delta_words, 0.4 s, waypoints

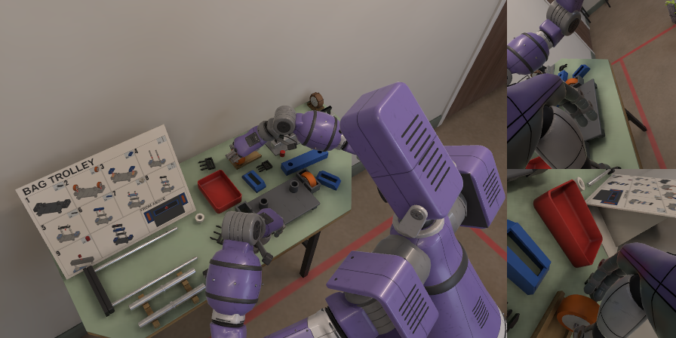R -4 1167 972, -28 87 41, -82 0 -57, 41, tips 15 19 124, 24 75 125, 7 74 125, -10 40 66. L 68 1041 578, -8 99 6, -67 -1 -75, 56, tips 15 -11 124, 24 -82 125, 6 -83 125, -10 -40 66. Base. Camera 1223, 3 79 61, 100 -3 0

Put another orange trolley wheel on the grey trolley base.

R right 0 close 35t500515500i500485500m500485500r500500499 L open 1i500500500m500500500r500500500 B500500500
